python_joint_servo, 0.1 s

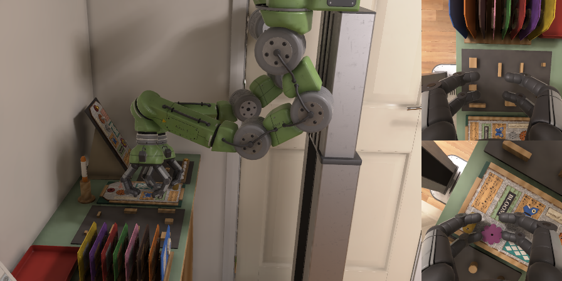R joints -12 -24 62 55 59 -122 26, 405 -52 12, -15 26 -95, 87 50 0, 26, tips 18 -23 130, 18 19 129, -18 24 131, -18 -25 130. L joints -15 -32 76 63 107 142 -46, 425 186 104, 0 31 -95, 100 0 0, 37, tips 18 27 130, 18 -26 131, -18 -26 131, -18 26 131. Torso joints 733. Base. Camera 214 1317 727, 3 -93 -37, -100 -4 2
right.servo_j([-0.216, -0.421, 1.086, 0.966, 1.034, -2.133, 0.460])
right.gripper.move(0.026)
right.move_thumb(0.018, -0.023, 0.130)
right.move_index(0.018, 0.019, 0.129)
right.move_middle(-0.018, 0.024, 0.131)
right.move_ring(-0.018, -0.025, 0.130)
left.servo_j([-0.253, -0.566, 1.323, 1.095, 1.859, 2.470, -0.811])
left.gripper.move(0.037)
left.move_thumb(0.018, 0.027, 0.130)
left.move_index(0.018, -0.026, 0.131)
left.move_middle(-0.018, -0.026, 0.131)
left.move_ring(-0.018, 0.026, 0.131)
torso.move(0.733)
base.move(0.000, 0.000, 0.000)

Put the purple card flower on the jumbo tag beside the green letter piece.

right.servo_j([-0.215, -0.421, 1.080, 0.968, 1.030, -2.126, 0.453])
right.gripper.move(0.030)
right.move_thumb(0.018, -0.025, 0.130)
right.move_index(0.018, 0.023, 0.130)
right.move_middle(-0.018, 0.023, 0.130)
right.move_ring(-0.018, -0.024, 0.130)
left.move_thumb(0.018, 0.026, 0.130)
left.move_index(0.018, -0.027, 0.131)
left.move_middle(-0.018, -0.027, 0.131)
left.move_ring(-0.018, 0.027, 0.131)
